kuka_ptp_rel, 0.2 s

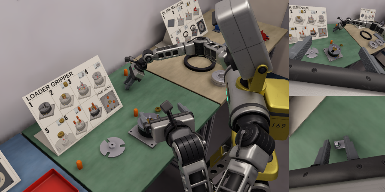R joints 59 63 -69 78 -94 43 -13, 580 -385 34, 56 23 -80, 38 -93 0, 32. L joints 42 56 17 121 -60 86 -5, 342 223 424, 37 -88 -30, -92 -40 5, 110. Torso joints 425. Base. Camera 306 822 990, 11 -76 -64, -99 -13 -1

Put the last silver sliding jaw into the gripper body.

R: PTP_REL {A1 -0.10, A2 -0.06, A3 0.15, A4 -0.32, A5 0.62, A6 0.09, A7 -1.11}
R: GRIP(0.0)
